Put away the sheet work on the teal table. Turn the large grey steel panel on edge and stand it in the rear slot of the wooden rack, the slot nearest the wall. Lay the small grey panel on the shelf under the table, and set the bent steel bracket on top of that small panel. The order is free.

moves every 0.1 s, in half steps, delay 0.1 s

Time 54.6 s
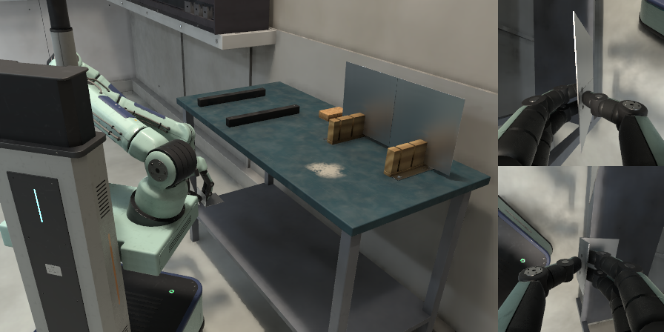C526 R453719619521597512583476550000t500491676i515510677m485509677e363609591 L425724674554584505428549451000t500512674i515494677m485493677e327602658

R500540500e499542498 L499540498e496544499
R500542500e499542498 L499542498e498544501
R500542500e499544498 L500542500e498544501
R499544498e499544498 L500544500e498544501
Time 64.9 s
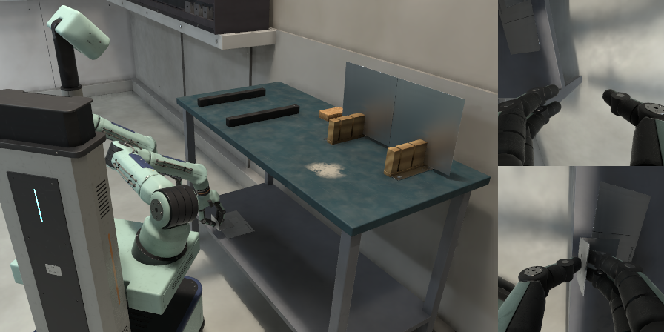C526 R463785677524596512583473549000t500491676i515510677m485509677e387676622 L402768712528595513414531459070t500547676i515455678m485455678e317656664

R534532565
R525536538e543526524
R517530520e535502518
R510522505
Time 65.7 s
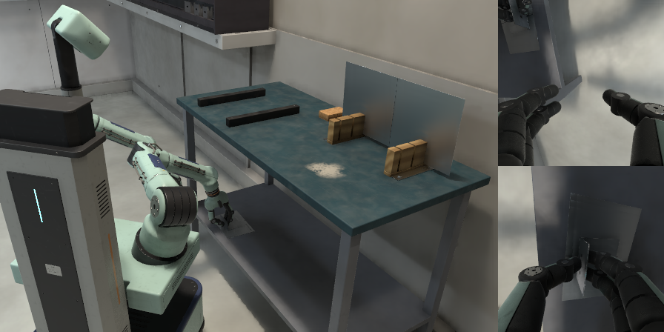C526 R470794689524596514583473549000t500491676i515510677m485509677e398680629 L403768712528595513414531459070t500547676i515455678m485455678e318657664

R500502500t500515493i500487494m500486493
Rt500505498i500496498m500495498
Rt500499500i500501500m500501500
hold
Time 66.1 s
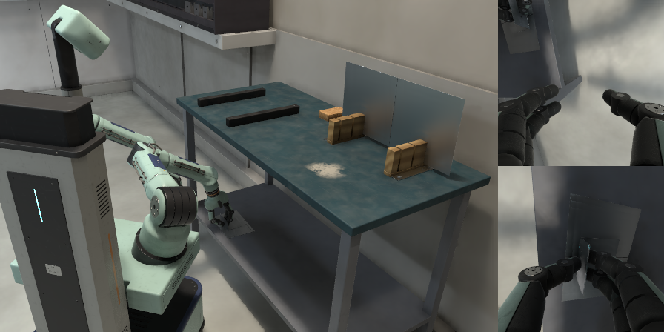C526 R470794689524596514583473549000t500490676i515511678m485510678e398680629 L403768712528595513414531459070t500547676i515455678m485455678e318657664

Rt500499500
Rt500499500i500500499m500500499
R499500498t500497500i500502500m500502500
Rt500492500i500507500m500507500
Rt500489500i500511500m500511500
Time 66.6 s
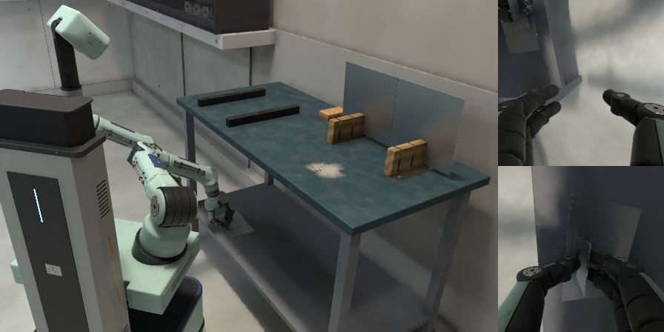C526 R470795689524596514583473549003t500487676i515513678m485512678e398680629 L403768712528595513414531459070t500547676i515455678m485455678e318657664

Rt500488500i500512500m500512500
Ri500508500
hold
hold
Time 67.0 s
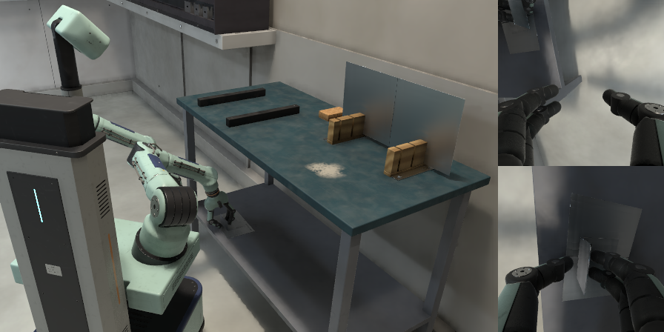C526 R470795689524596514583473549028t500474676i515525678m485524678e398680629 L403768712528595513414531459070t500547676i515455678m485455678e318657664

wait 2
R500498500
hold
R500494500
R500486500501500497500
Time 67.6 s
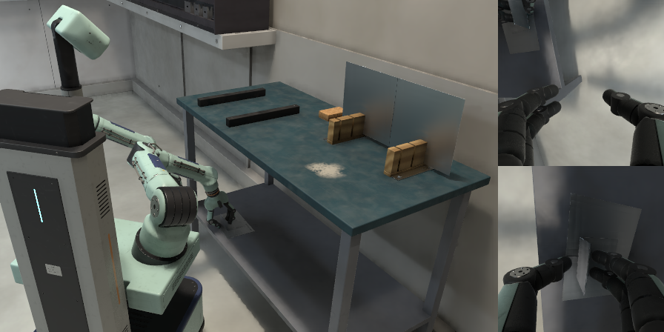C526 R470794689524596514583473549029t500474676i515526678m485525678e398680629 L403768712528595513414531459070t500547676i515455678m485455678e318657664

R498468501503500495500
R497452497504500492500
R487444487504500492500
R476446472504500492500e445464467
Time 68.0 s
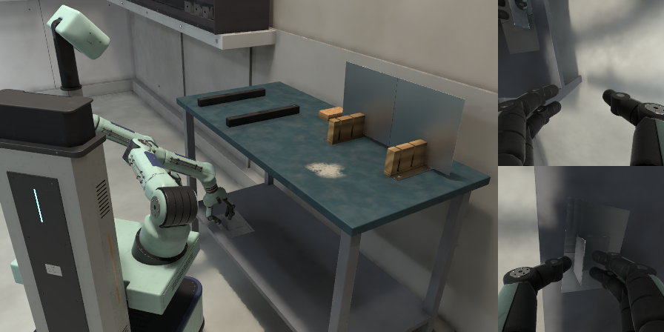C526 R469786688528595516581468548029t500474676i515526678m485525678e393674626 L403768712528595513414531459070t500547676i515455678m485455678e318657664

R457454451503500495500e431464455
R441464433503500495500e421466444
R430468422e418466434 L500498500
R432472421501500496500e423472430
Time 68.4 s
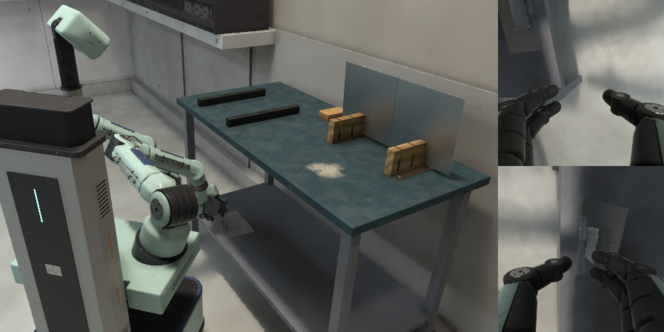C526 R458777676531593519580464547029t500473676i515526678m485525678e377667614 L403768712528595513414531459070t500547676i515455678m485455678e318657664

R448476437e441478441
R462484455e461486458
R480494477
hold
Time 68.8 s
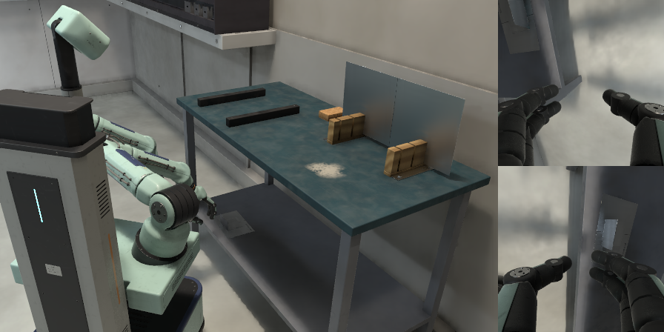C526 R449773666532593519580462547029t500473676i515526678m485525678e368663605 L403768712528595513414531459070t500547676i515455678m485455678e318657664

hold
hold
hold
hold
hold
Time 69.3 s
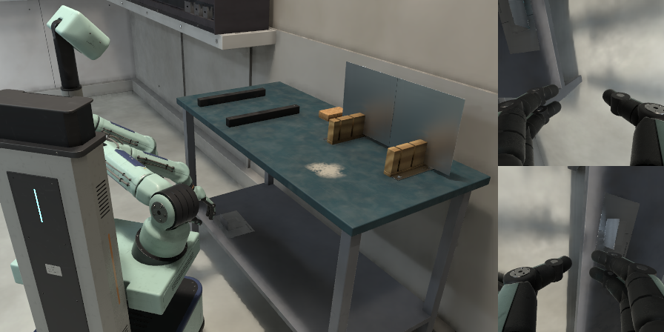C526 R449773666532593519580463547029t500473676i515526678m485525678e368663605 L403768712528595513414531459070t500547676i515455678m485455678e318657664

hold
R499500503
hold
R500500500
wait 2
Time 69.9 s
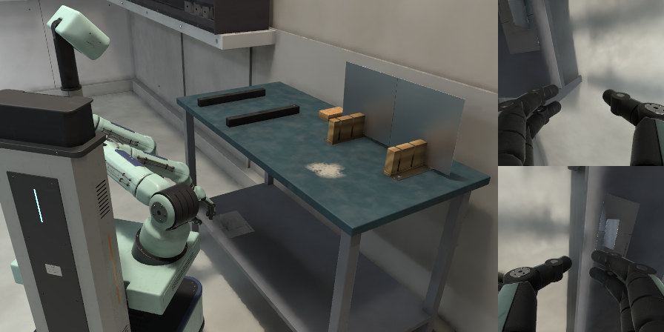C526 R449773666532593519580463547029t500473676i515526678m485525678e368663605 L403768712528595513414531459070t500547676i515455678m485455678e318657664

hold
hold
hold
hold
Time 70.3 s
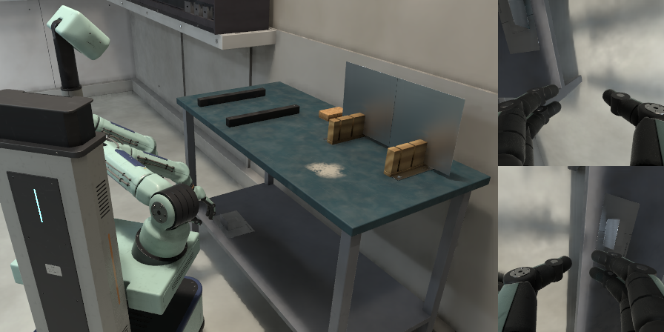C526 R449773666532593519580463547029t500473676i515526678m485525678e368663605 L403768712528595513414531459070t500547676i515455678m485455678e318657664

hold
hold
hold
hold
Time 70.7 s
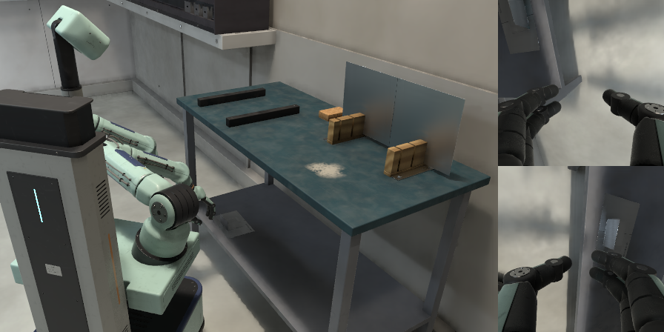C526 R449773666532593519580463547029t500473676i515526678m485525678e368663605 L403768712528595513414531459070t500547676i515455678m485455678e318657664

done
